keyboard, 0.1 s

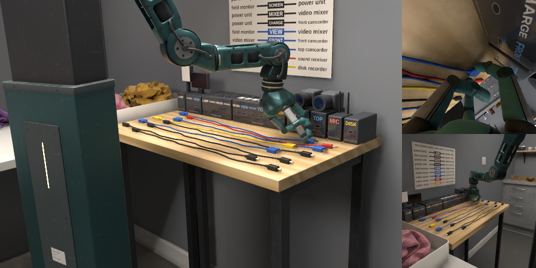R 261 342 1197, 52 82 -25, 74 -57 -36, 35, tips 0 30 107, 20 12 152, -21 12 153. Base. Camera 355, -1 26 97, 100 5 0

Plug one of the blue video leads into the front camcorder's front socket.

> d1
